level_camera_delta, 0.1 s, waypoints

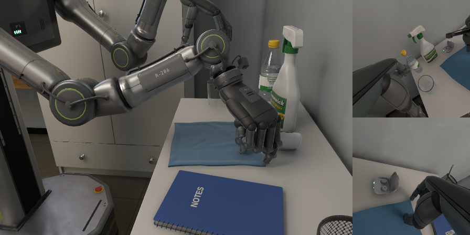R 165 339 529, 0 100 0, 66 0 -75, 25, tips 18 26 148, 18 85 149, 8 52 88, -12 48 79, -26 47 71. L 84 157 892, 0 100 0, -99 0 15, 114, tips 18 13 147, 25 -124 148, 5 -124 149, -15 -125 145, -33 -123 122. Camera 364, -2 42 91, 100 4 0

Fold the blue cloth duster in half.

R499508500500500500499t500500500i500500501m499500500r500500500l501500500 L500500500500500500500
